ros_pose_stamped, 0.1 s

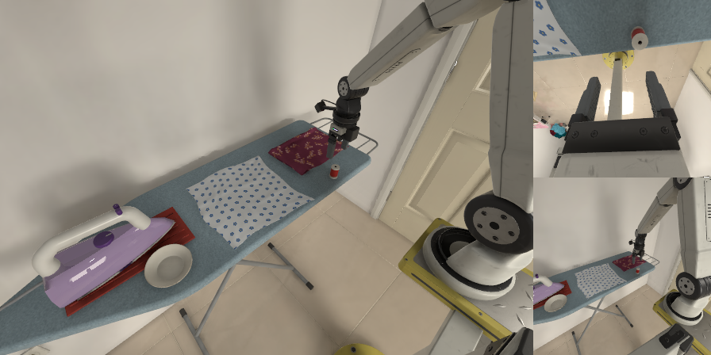R 486 -113 1012, 0 1 -100, 0 -100 -1, 58. Camera 173 426 1452, 56 -47 -68, -65 -76 0
pose: {position: {x: 0.4857, y: -0.1134, z: 1.0125}, orientation: {x: -1.000, y: 0.000, z: 0.000, w: 0.003}}
gripper: {position: 0.0580}

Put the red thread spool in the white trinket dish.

pose: {position: {x: 0.4932, y: -0.1368, z: 0.9815}, orientation: {x: -1.000, y: 0.000, z: -0.001, w: 0.001}}
